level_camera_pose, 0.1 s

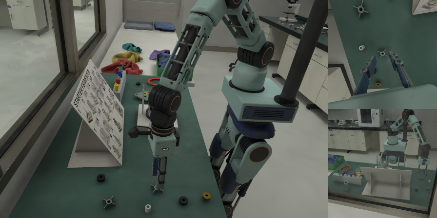R 26 575 560, 0 100 0, -24 0 97, 46. Base. Camera 642, 4 50 87, 100 -8 0
R506644390500600500476500597046 B500500500

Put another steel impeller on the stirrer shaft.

hold
